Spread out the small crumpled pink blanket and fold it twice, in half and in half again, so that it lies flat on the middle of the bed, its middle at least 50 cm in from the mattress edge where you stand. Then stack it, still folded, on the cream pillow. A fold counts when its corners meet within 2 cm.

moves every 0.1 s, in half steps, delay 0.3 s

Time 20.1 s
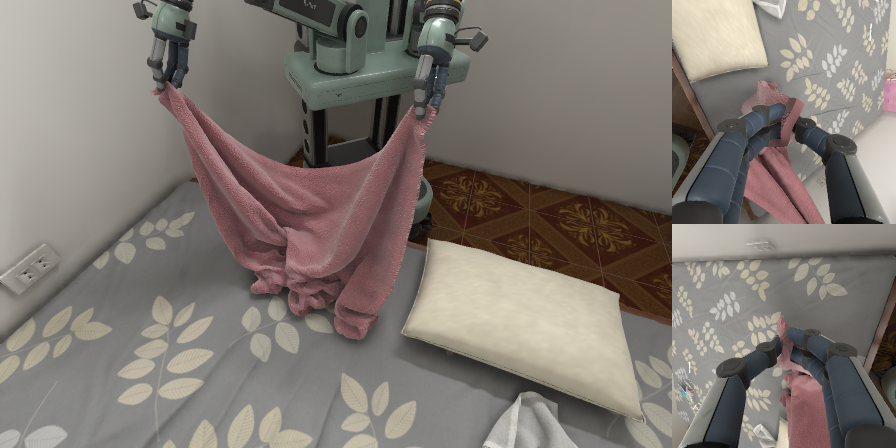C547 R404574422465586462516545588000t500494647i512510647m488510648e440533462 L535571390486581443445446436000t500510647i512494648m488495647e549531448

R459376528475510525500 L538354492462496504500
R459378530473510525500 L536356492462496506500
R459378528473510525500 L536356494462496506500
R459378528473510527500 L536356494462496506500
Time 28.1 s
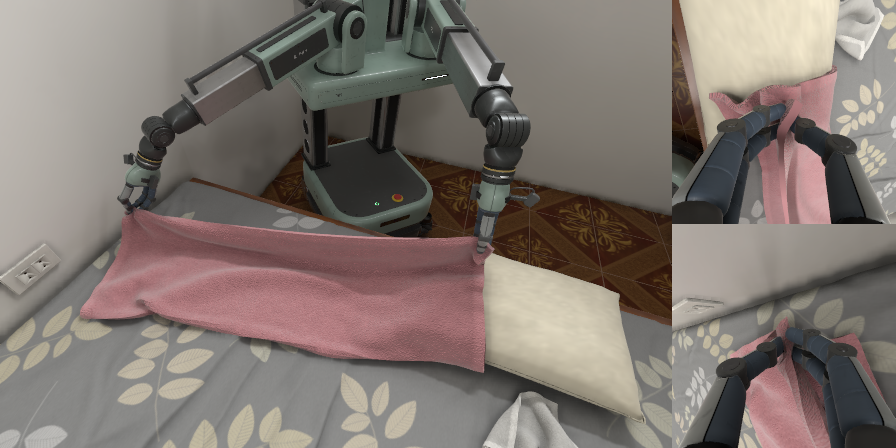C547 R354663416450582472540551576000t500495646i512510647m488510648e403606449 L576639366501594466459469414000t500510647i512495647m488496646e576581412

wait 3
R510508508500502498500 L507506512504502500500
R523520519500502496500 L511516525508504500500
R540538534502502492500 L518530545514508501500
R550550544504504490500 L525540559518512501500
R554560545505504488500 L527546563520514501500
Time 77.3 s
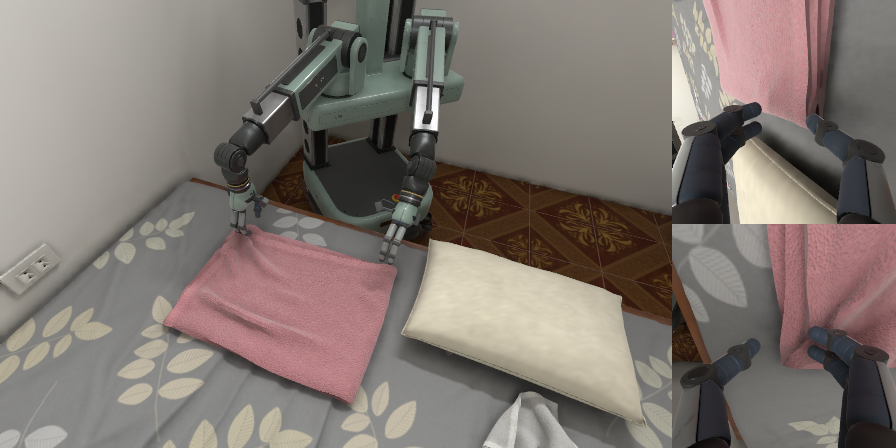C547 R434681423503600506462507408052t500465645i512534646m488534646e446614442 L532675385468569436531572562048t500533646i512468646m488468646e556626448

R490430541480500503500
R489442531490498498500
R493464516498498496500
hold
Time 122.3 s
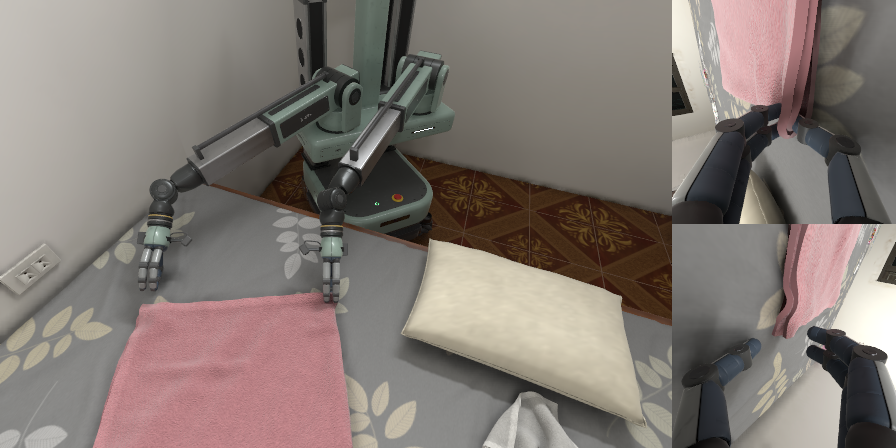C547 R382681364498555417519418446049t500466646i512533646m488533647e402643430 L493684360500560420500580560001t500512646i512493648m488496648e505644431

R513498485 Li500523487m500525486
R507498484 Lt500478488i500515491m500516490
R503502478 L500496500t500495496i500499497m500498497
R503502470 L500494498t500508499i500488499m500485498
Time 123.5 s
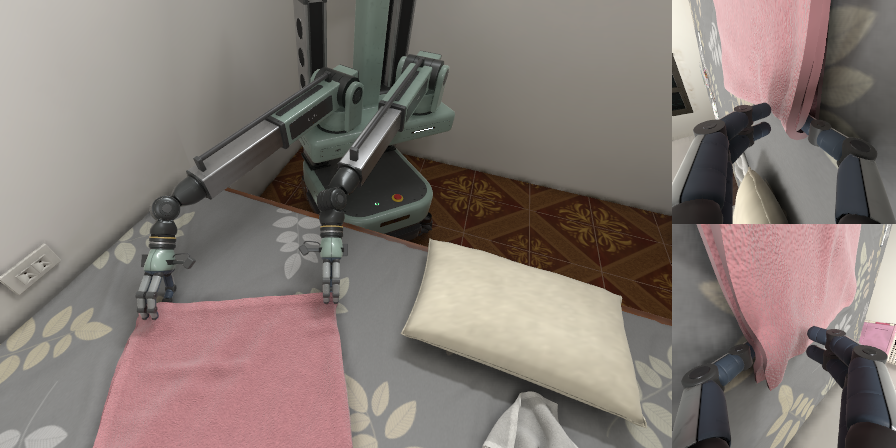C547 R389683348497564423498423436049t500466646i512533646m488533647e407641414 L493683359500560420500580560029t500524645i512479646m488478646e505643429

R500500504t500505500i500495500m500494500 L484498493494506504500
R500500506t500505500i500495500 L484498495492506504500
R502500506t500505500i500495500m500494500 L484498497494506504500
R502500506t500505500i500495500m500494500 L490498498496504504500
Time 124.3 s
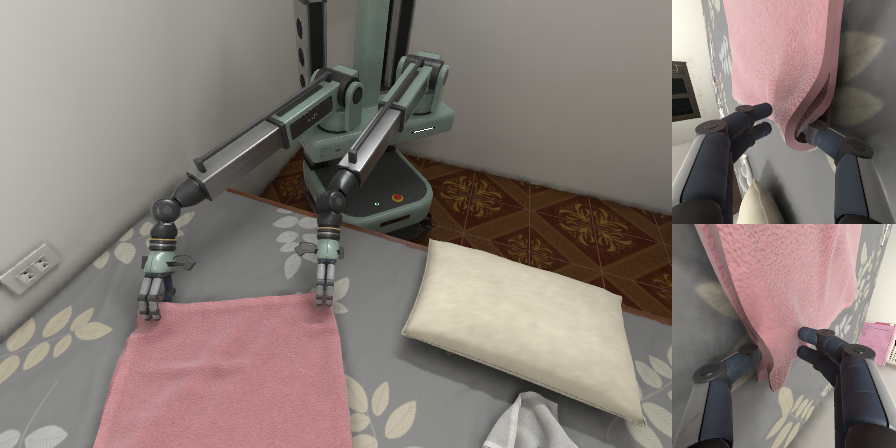C547 R389684348497564423498423436026t500478646i512521646m488520647e407641414 L489682356494556417500583556025t500522645i512479646m488479646e504645429

R500500506t500506500i500495500m500494500 L500502504t500495500i500505500m500504500
R502502504t500506500i500495500m500494500 L500504504502498498500t500495500i500505500
R502500504t500506500i500495500m500494500 L500502506t500495500i500505500m500504500
R502500504t500506500i500495500m500494500 L500502504t500495500i500505500m500504500
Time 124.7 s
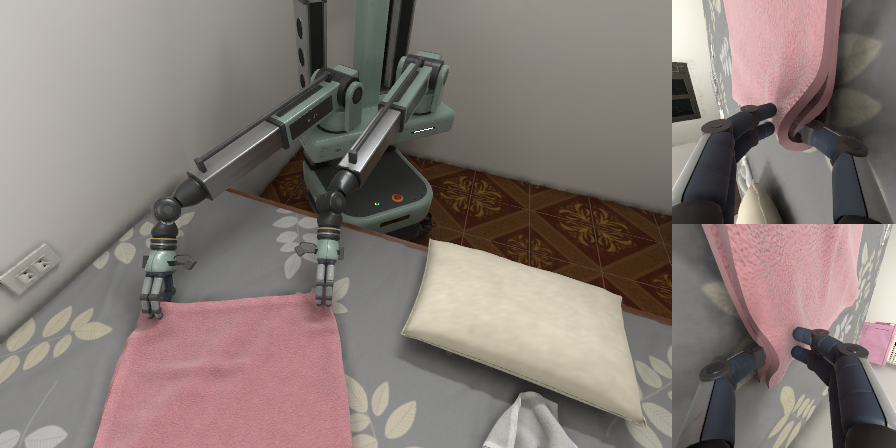C547 R389684349497564423498423436014t500483646i512516647m488514647e407642415 L489682357494555417500583556014t500516645i512485647m488484646e504645429

R500500506t500506500i500495500m500493499 L500500504502498500500t500495500i500505500m500504500
Rt500507499i500494500m500492499 L500500504t500494500i500506500m500505500
R500498504t500503499i500494500m500491499 L500500504t500494499i500507499m500505500
Ri500493499m500496498 Lt500498499i500508499m500506500
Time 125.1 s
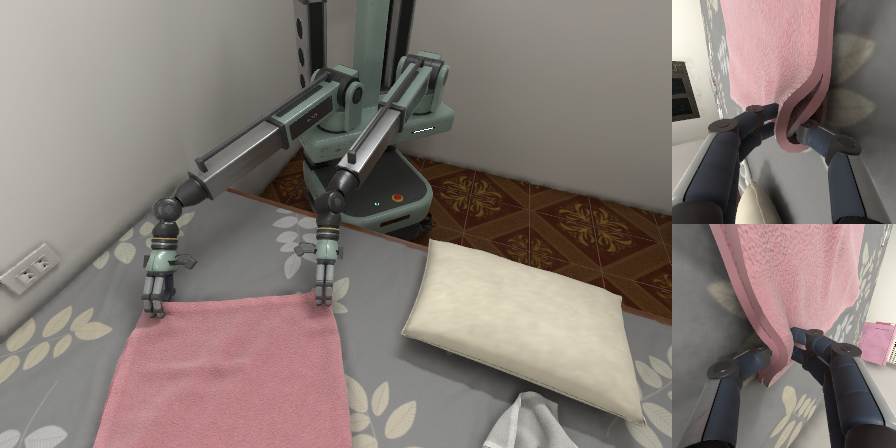C547 R389685350497564423498423436005t500489646i512512647m488509648e407642416 L489683357495556417500583556006t500511646i512490647m488487647e504645429

Ri500491498 Li500509498m500507499
R502492500i500491498 L502496500500500498500i500504498m500508498
R504484498t500509497i500493497m500491497 Lm500508498
R506472496t500519491i500486493m500483493 L504494500502498498500m500508499
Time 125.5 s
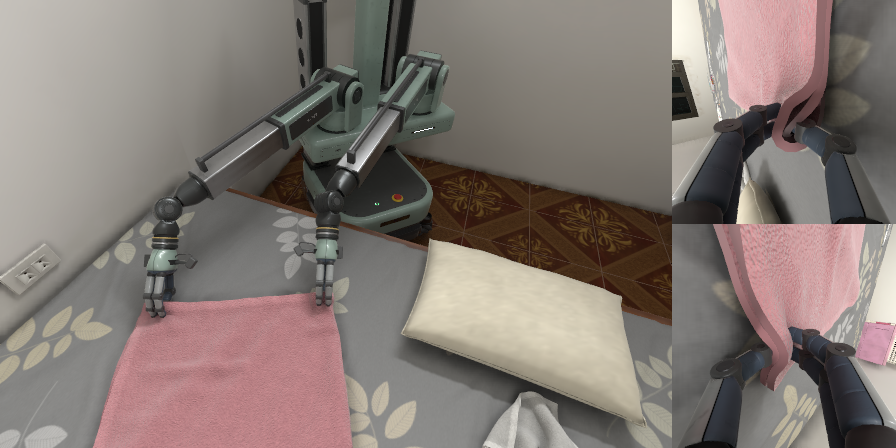C547 R389685350497564423498423436003t500488647i512509648m488508649e407642416 L489684358496557418499582557004t500510647i512491648m488488648e503645430

R508464492t500529484i500479488m500475488 L508492502
R514460489t500531481i500476486m500474485 L512492503504496498500m500503498
R519462487m500474486 L520494503506496498500t500485493i500511495m500511494
R525466483 L526496505506496498500t500475487i500519491m500519490
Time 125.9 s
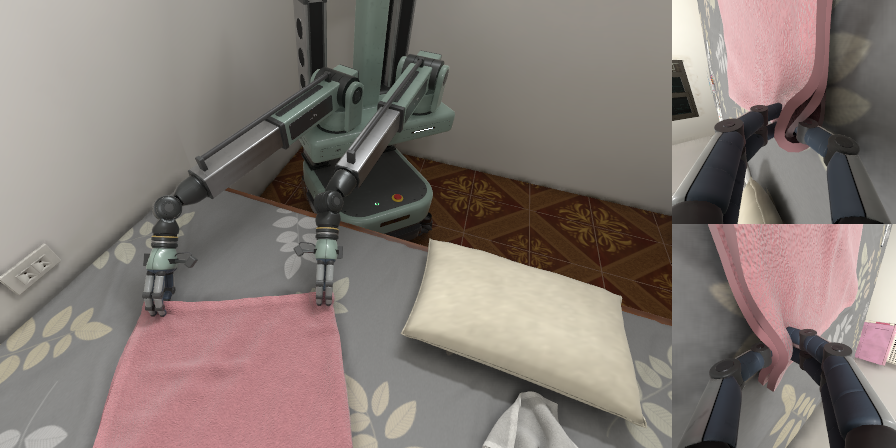C547 R390682350497564423498423436001t500489647i512507648m488507648e407639416 L489683358497557418500582557003t500513647i512492648m488492648e503645429

R529470481 L530496507t500468481i500525487m500525486
R527476483 L528498507502498498500
R523484487 L524498505t500470482m500524487
R516490491 L516498503
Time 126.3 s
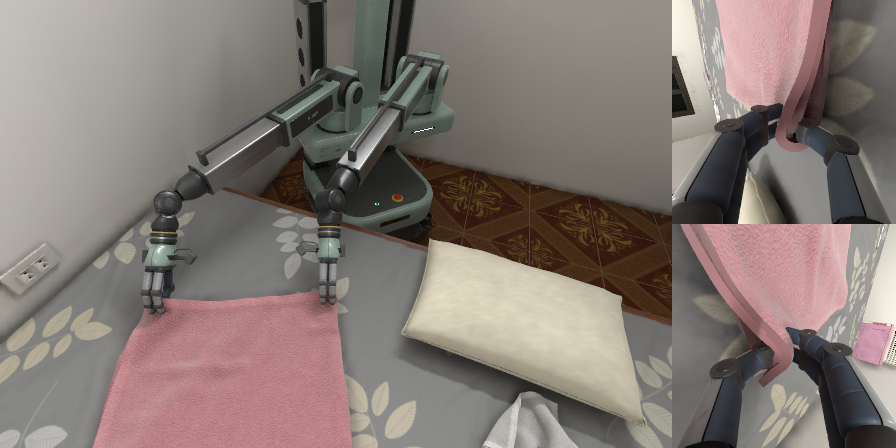C547 R392677348497564423497423436000t500490646i512506647m488506648e410636414 L492683358499559419500581559001t500511646i512493647m488493647e504643429

L510498502
hold
R502496500
hold
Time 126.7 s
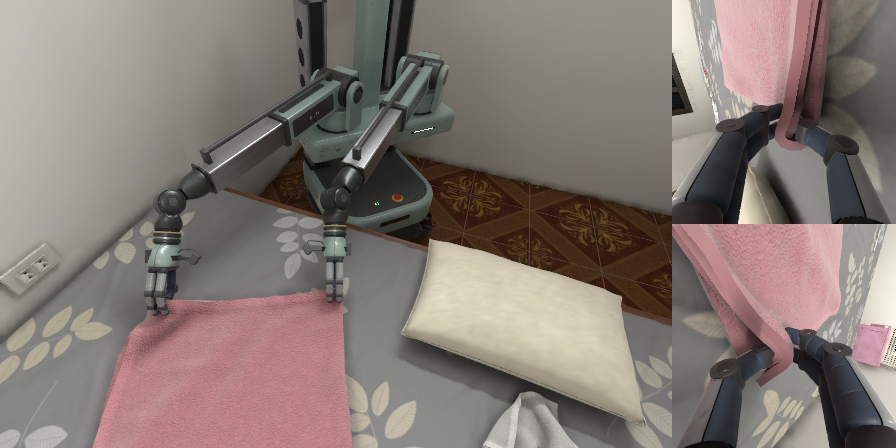C547 R396674345497564423498423436000t500490646i512506647m488506648e413633412 L496683359500560420500580560000t500511646i512494647m488493647e507643430

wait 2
R498502502498498500500
R496510504
R494522504496496500500 L500500500
R496530506494494500500 L502502500
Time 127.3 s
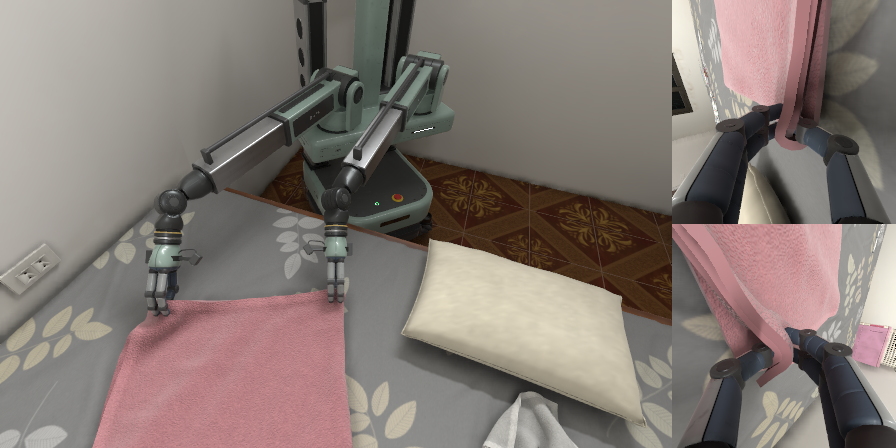C547 R397674345497564423498423436000t500490646i512506647m488506648e413633412 L496683359500560420500580560000t500511646i512494647m488493647e508643430

R498534504 L504502502
R502532504 L506502502
R504526502
R506518502 L506500502
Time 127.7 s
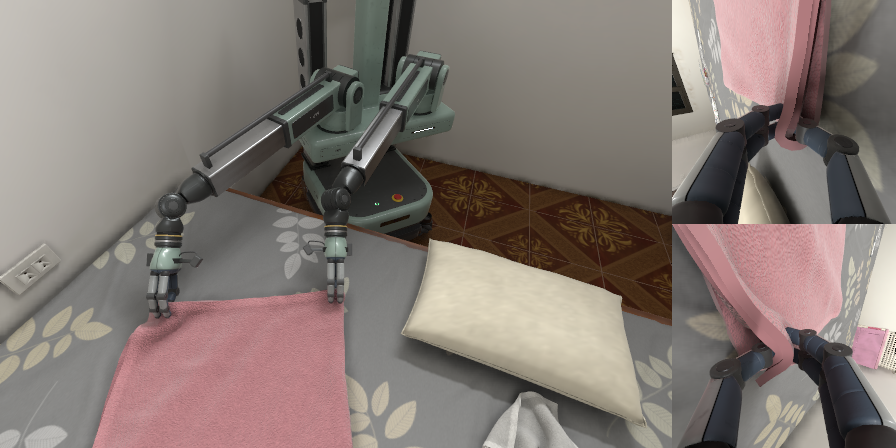C547 R396679346499562421500421438000t500490646i512506647m488506648e411639414 L496683359500560420500580560000t500511646i512494647m488493647e508643430

R504508502
Rt500529482m500475486
R502500500t500519489i500488493m500486492 L502498500
Rt500498497i500507498m500506498
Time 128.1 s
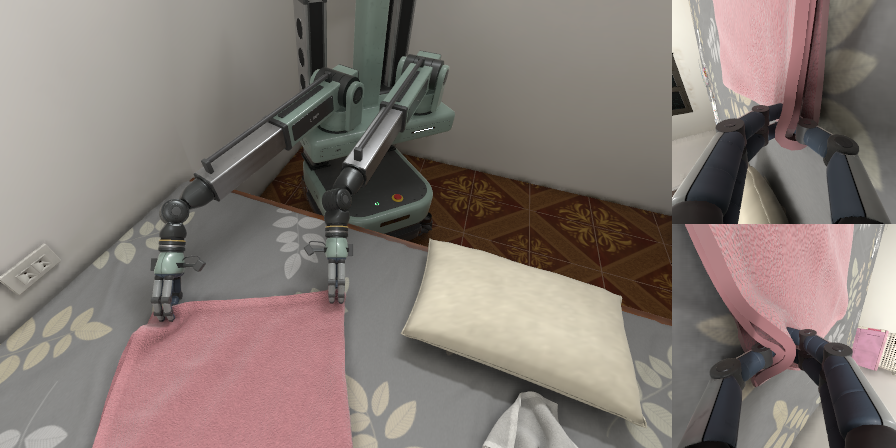C547 R396683346499562421500421438000t500490646i512506647m488506648e412642414 L497684359500560420500580560000t500511646i512494647m488493647e508644430

Rt500483500i500520500m500519499
Rt500480500i500522500m500522499
Rt500481501i500519501m500521500
Rt500492500i500508500m500510500
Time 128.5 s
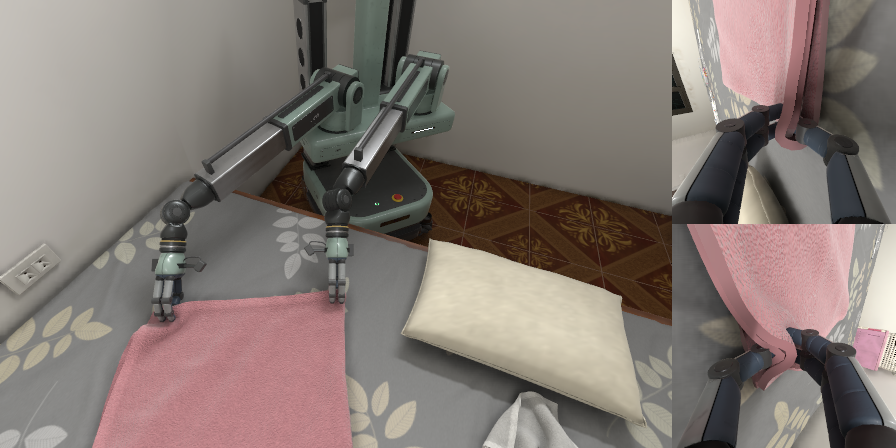C547 R396683346499562421500421438007t500487644i512512646m488511646e412642414 L497684359500560420500580560000t500511646i512494647m488493647e508644430

Rm500503500
R500496500i500499500
hold
R500492498
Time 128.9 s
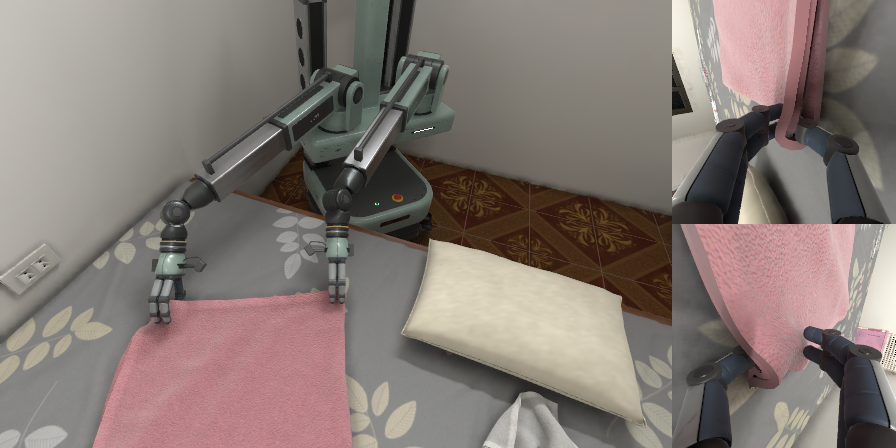C547 R397683346500562421500421438040t500471645i512529647m488529646e412642414 L497684359500560420500580560000t500511646i512494647m488493647e508644430

R500492496
R502490494
R502490494
R502490496
R502490496
R502490496
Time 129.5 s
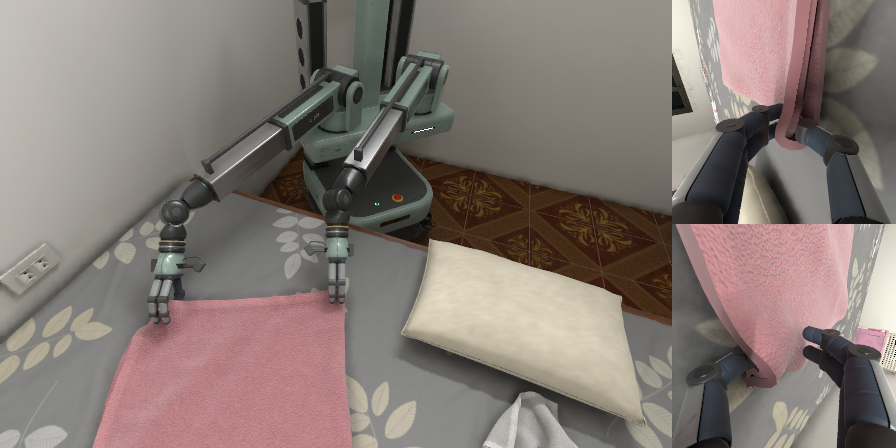C547 R396683345499562421500421438041t500470645i512528647m488529646e412642413 L497684359500560420500580560000t500511646i512494647m488493647e508644430

R502490496t500501500
R500490496
R496492500
R490494504
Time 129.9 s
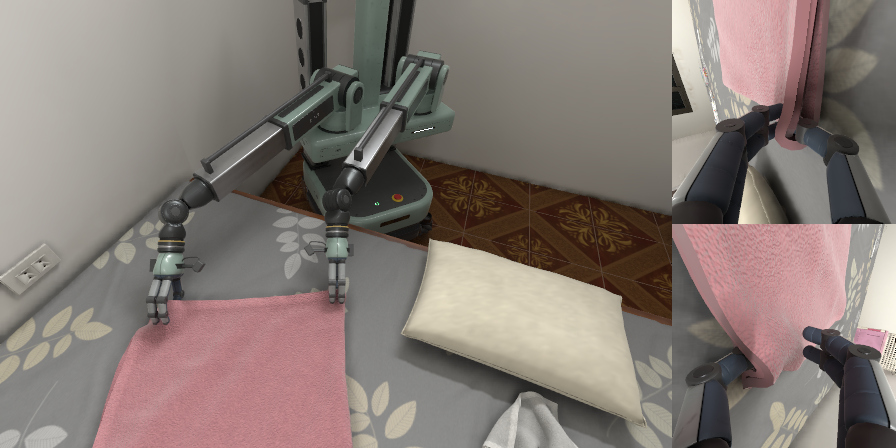C547 R397681344499562421500421438041t500470645i512528647m488529646e412640412 L497684359500560420500580560000t500511646i512494647m488493647e508644430

R481494511
R473494515
R467494522
R463494526498498502500
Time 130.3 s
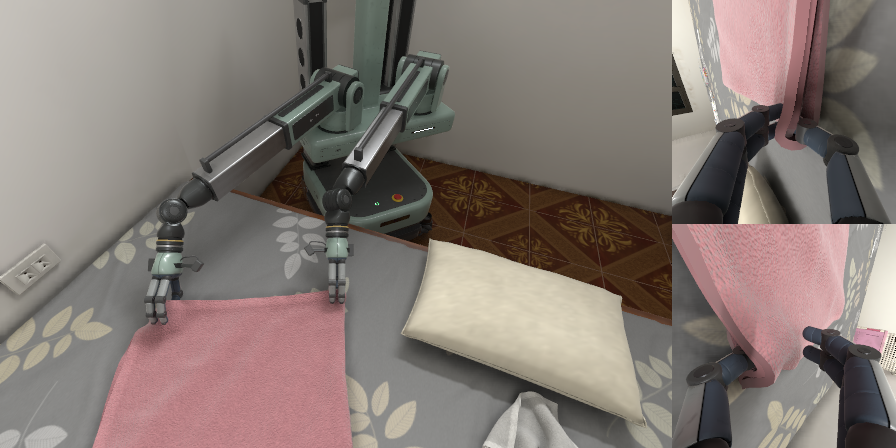C547 R396681344499562421500421438040t500471645i512528647m488529646e411640412 L497684359500560420500580560000t500511646i512494647m488493647e508644430

R461492532492494508500
R456492540489490515500
R452496546483484523500
R448498547477480531500
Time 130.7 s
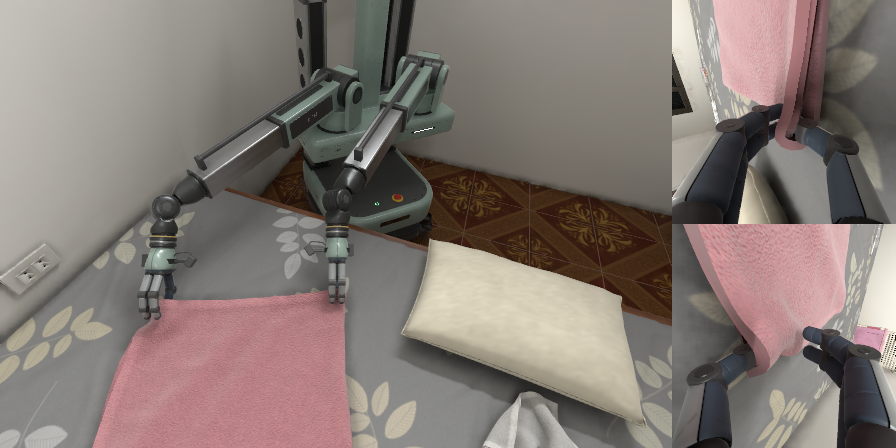C547 R390680348500561421501421439040t500471645i512528647m488529646e405640417 L497684359500560420500580560000t500511646i512494647m488493647e508644430

R446500545470478539500
R448502539468476544500
R459502530476482533500
R475500517
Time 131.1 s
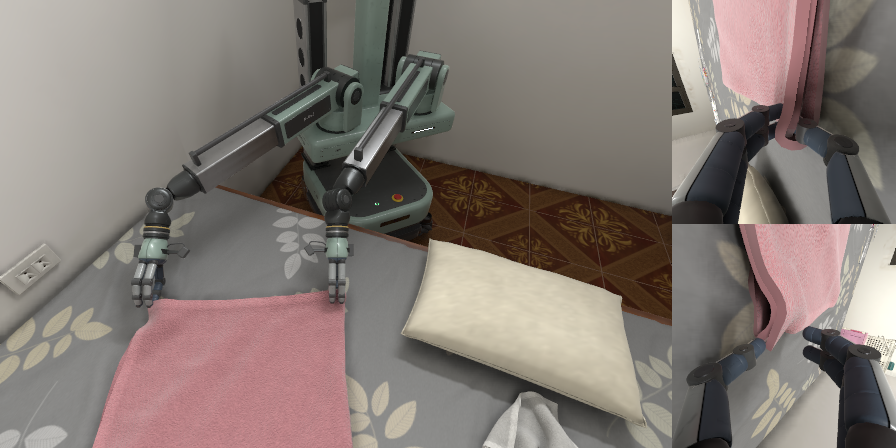C547 R381679355500552415518416449040t500471645i512528647m488529646e398645427 L497684359500560420500580560000t500511646i512494647m488493647e508644430

R488498509
hold
R498498502500500502500
hold
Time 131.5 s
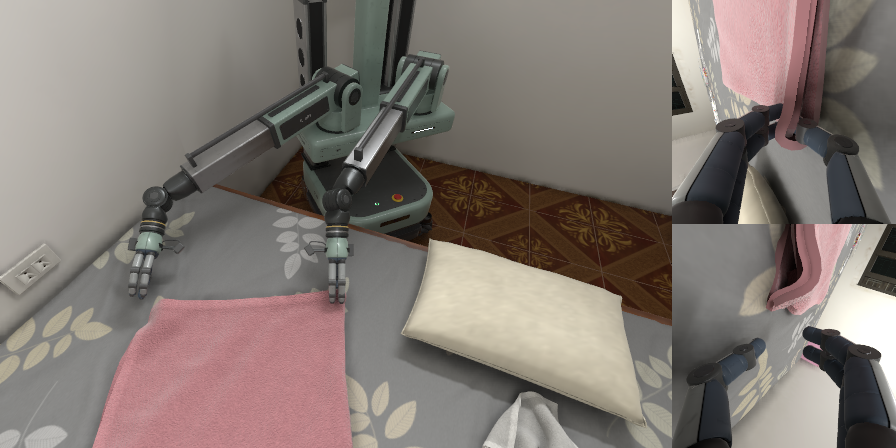C547 R375680360500541409536415462040t500471645i512528647m488529646e393650432 L497684359500560420500580560000t500511646i512494647m488493647e508644430

hold
hold
hold
R512498505
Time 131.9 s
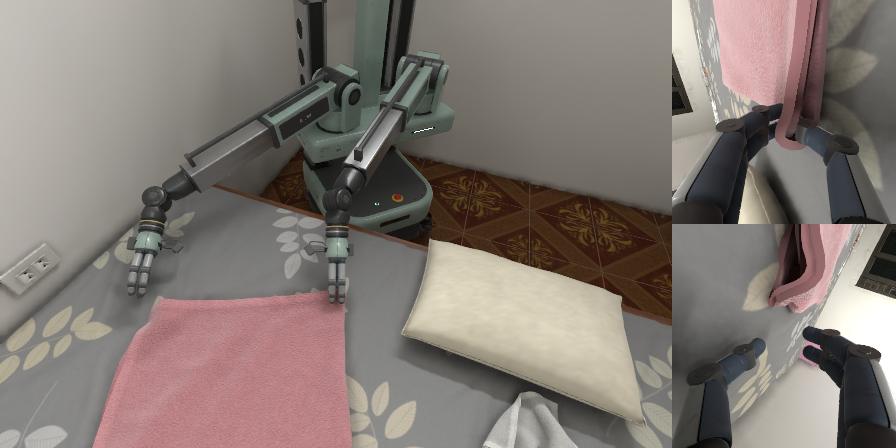C547 R374680360500541409538415462040t500471645i512528647m488529646e393650433 L497684359500560420500580560000t500511646i512494647m488493647e508644430

R525498513498498500500
R543500524
R560504531496496500500
R572506531496496500500
R575506524496494500500
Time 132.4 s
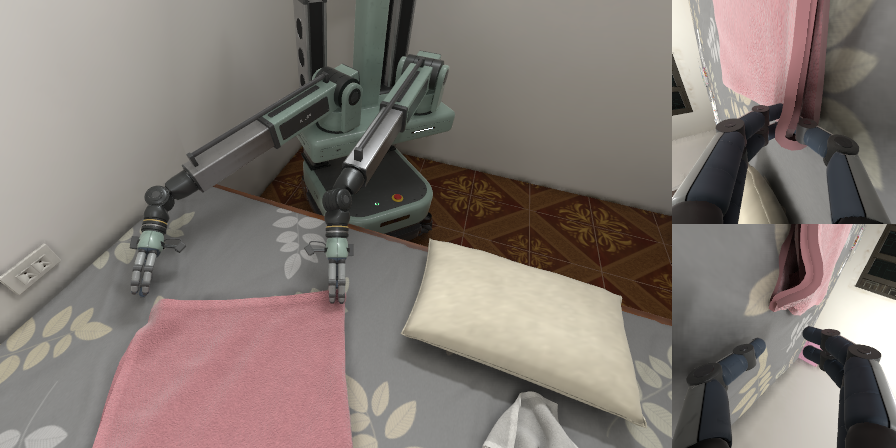C547 R377680362500540408538415463040t500471645i512528647m488529646e394650434 L497684359500560420500580560000t500511646i512494647m488493647e508644430

R567504515496494500500
R553502509498494500500
R532502504
hold
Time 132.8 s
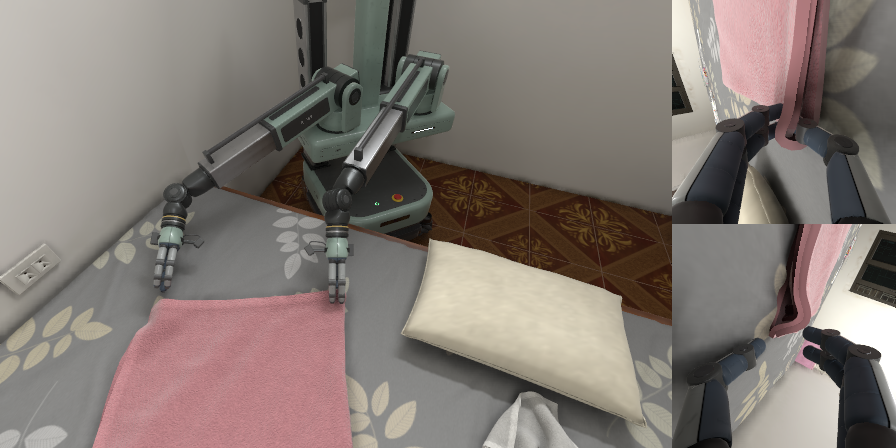C547 R390681367503538407539414466040t500471645i512528647m488529646e406652440 L497684359500560420500580560000t500511646i512494647m488493647e508644430

R506498500
hold
hold
hold
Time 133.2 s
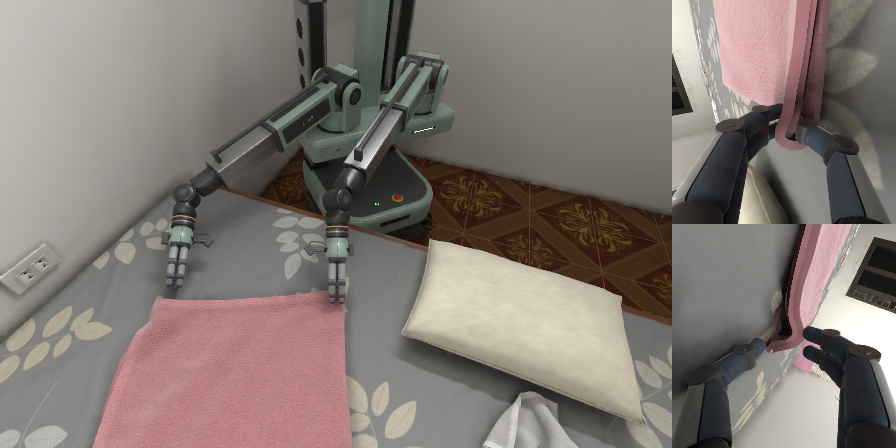C547 R394682367504538407539414467040t500471645i512528647m488529646e409653441 L497684359500560420500580560000t500511646i512494647m488493647e508644430

R507492488504498498500t500496500i500504500m500504500
R513488473508498496500
R516488457512498493500t500496500m500503500
R515492447514498493500
R511496441514498495500
R511498439514498495500
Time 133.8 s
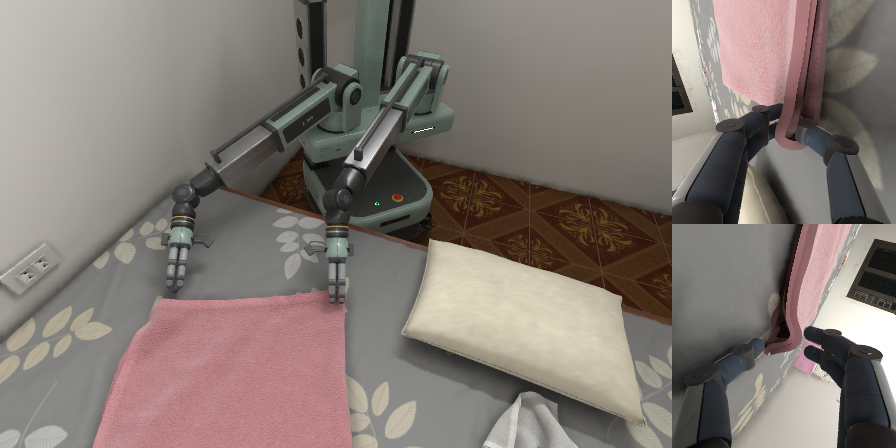C547 R395681365505539408539414466044t500469645i512530647m488531646e409652439 L497684359500560420500580560000t500511646i512494647m488493647e508644430

R509500443
R510498449
R508498458502500500500
R506498464
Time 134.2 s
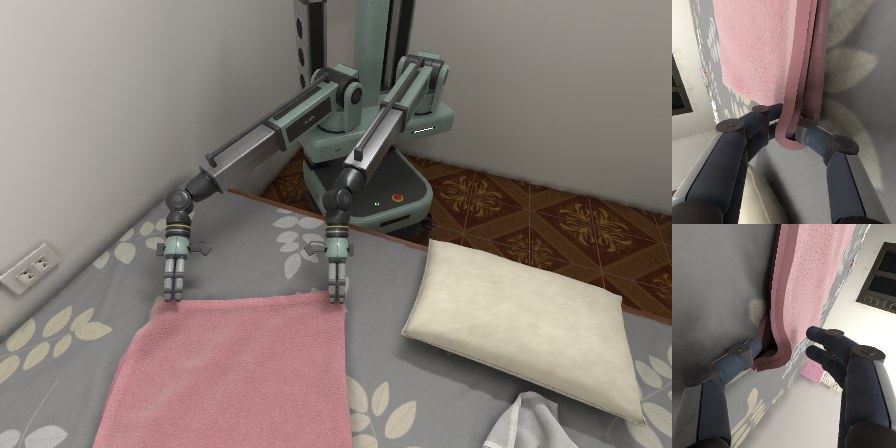C547 R397681355508547412536416458047t500467645i512532647m488532646e408648425 L497684359500560420500580560000t500511646i512494647m488493647e508644430

R511494471
R515492477
R515486483498500500500
R515482485496500500500
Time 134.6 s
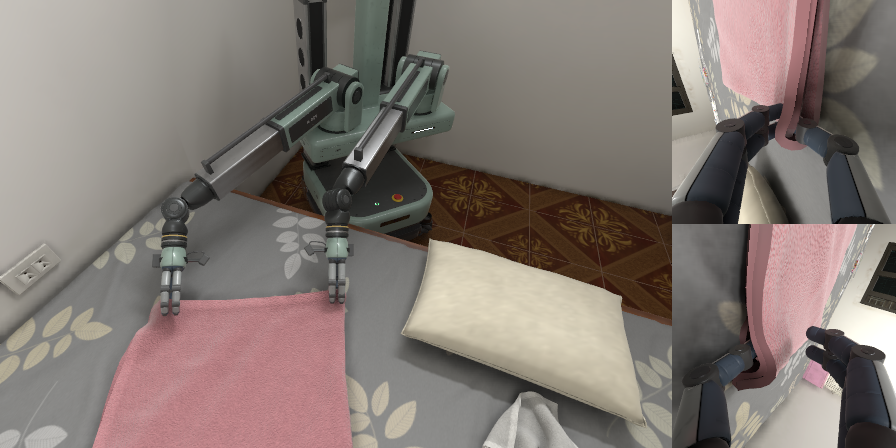C547 R398681347509548413535417457047t500467645i512532647m488532646e409647419 L497684359500560420500580560000t500511646i512494647m488493647e508644430

R511476487492500502500
R508470490488500503500
R500466492484500505500
R494464492482500505500
